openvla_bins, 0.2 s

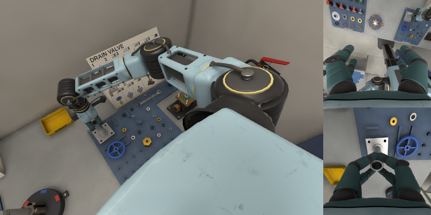R -294 68 664, 0 53 85, 64 65 -40, 0, tips 20 -4 131, 19 7 131, -19 8 130, -19 -10 130. L -415 89 45, 0 53 85, 61 -67 42, 100, tips 19 58 131, 19 -58 131, -19 -58 131, -19 58 131. Base. Head -52 58. Camera 728, 0 -53 -85

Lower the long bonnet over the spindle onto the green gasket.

128 127 125 128 128 128 0 128 128 128 128 128 128 128 128 128 128 128 128 128 128 128 128 128 128 227 128 128 128 128 128 128 128 128 128 128 128 128 128 128 128 128 128
